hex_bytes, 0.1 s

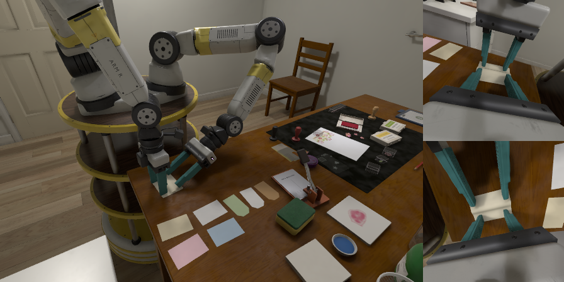R -164 513 529, 0 100 0, 60 0 -80, 55. L -119 509 562, -71 46 -53, -59 0 81, 62. Camera 527, 1 55 84, 100 -1 0

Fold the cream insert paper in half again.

80080080080080080080B82780175E7F980D8015CA
